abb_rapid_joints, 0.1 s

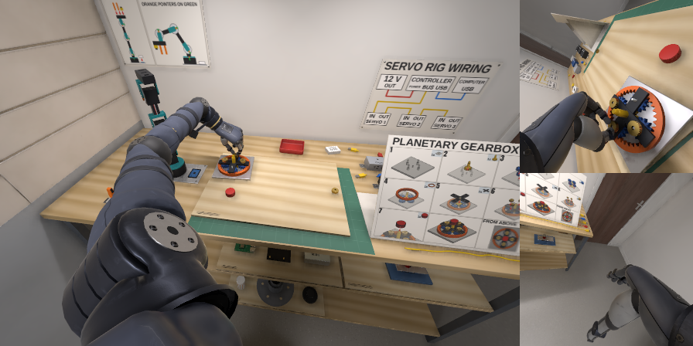R joints 38 123 -29 123 108 -52 18, 389 -434 268, 0 0 -100, 100 0 0, 96, tips 15 -12 123, 21 106 124, 4 106 125, -13 107 122, -28 104 102. L joints 41 75 -30 41 113 -81 -105, 462 687 63, 23 14 -96, -55 83 -1, 0, tips 15 -35 122, 16 -57 123, 6 -43 68, -10 -41 60, -22 -40 55. Torso joints 584. Base. Head 52 40. Camera 103 66 545, 47 60 -64, 79 -62 0
T_ROB_R: MoveAbsJ [38.0,122.6,-28.7,123.3,107.6,-51.6,18.3], vmax, fine, tool0;
T_ROB_R: g_MoveTo 96.0;
T_ROB_R: Set_thumb [14.9,-12.0,123.1];
T_ROB_R: Set_index [21.1,105.6,124.2];
T_ROB_R: Set_middle [3.9,106.2,125.3];
T_ROB_R: Set_ring [-12.5,106.7,121.6];
T_ROB_R: Set_little [-28.2,104.4,102.2];
T_ROB_L: MoveAbsJ [41.0,74.8,-29.7,41.1,112.8,-81.0,-105.0], vmax, fine, tool0;
T_ROB_L: g_MoveTo 0.0;
T_ROB_L: Set_thumb [14.6,-35.3,122.4];
T_ROB_L: Set_index [16.4,-56.9,123.2];
T_ROB_L: Set_middle [6.2,-43.2,67.9];
T_ROB_L: Set_ring [-10.0,-41.5,59.7];
T_ROB_L: Set_little [-21.7,-40.2,54.8];
Set_torso [583.9];
Set_base [0.0,0.0,0.0];
Set_head [51.9,39.9];

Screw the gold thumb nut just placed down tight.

T_ROB_L: MoveAbsJ [36.2,77.0,-29.8,46.1,113.6,-73.7,-87.5], vmax, fine, tool0;
T_ROB_L: g_MoveTo 19.1;
T_ROB_L: Set_thumb [14.6,-22.3,124.4];
T_ROB_L: Set_index [14.4,-71.9,125.2];
T_ROB_L: Set_middle [5.7,-43.7,72.7];
T_ROB_L: Set_ring [-10.0,-41.1,62.3];
T_ROB_L: Set_little [-20.9,-38.8,59.2];
Set_base [-0.1,0.0,0.0];
